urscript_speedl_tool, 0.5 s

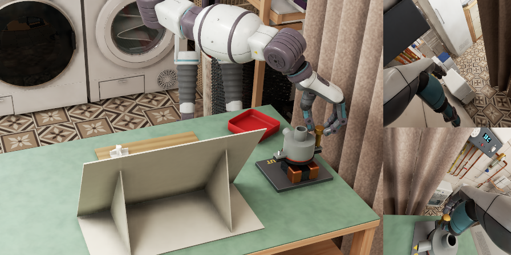R 360 890 1430, -1 100 0, 99 1 -12, 20, tips 23 38 153, 34 79 154, 8 78 154. L 944 835 1779, 0 100 0, -12 0 99, 119, tips 21 13 152, 30 -130 154, 6 -130 154. Camera 1035, 1 53 85, 100 -2 0

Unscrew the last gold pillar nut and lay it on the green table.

speedl(in_tool([0.002, -0.001, 0.001, 0.01, 0.00, 1.27]), a=5) # right
rq_move(208) # right
set_thumb([-0.001, -0.003, -0.001]) # right
set_index([0.001, 0.004, 0.001]) # right
set_middle([0.000, 0.003, 0.001]) # right
speedl(in_tool([0.000, 0.000, 0.000, 0.00, 0.00, 0.00]), a=5) # left
rq_move(0) # left
set_thumb([0.000, 0.000, 0.000]) # left
set_index([0.000, 0.000, 0.000]) # left
set_middle([0.000, 0.000, 0.000]) # left
